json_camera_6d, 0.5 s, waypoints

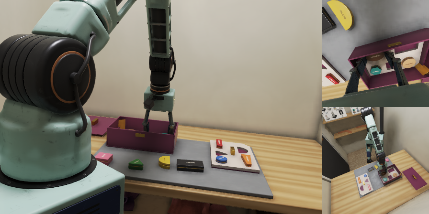R -10 110 1009, -4 90 43, -99 -10 12, 64. Camera 397, 7 -97 -24
{"arm": {"position": [-0.010, 0.110, 1.009], "rotation": [-0.156, 0.419, -0.895, -0.987, -0.103, 0.124], "gripper": 0.064}}

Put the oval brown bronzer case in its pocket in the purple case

{"arm": {"position": [-0.010, 0.111, 1.009], "rotation": [-0.162, 0.419, -0.893, -0.986, -0.104, 0.129], "gripper": 0.079}}
